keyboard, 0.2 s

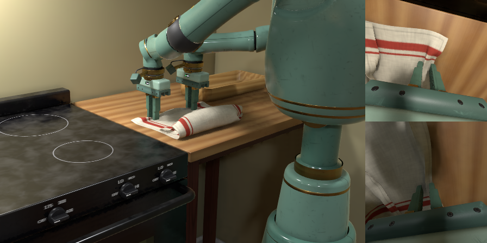R 41 458 1560, -1 100 0, -68 -1 74, 15. L -82 458 1446, 0 100 0, -67 0 74, 17. Base. Camera 472, 1 31 95, 100 -2 0

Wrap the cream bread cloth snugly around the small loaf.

R> s2 x3 L> d1 s1 x5
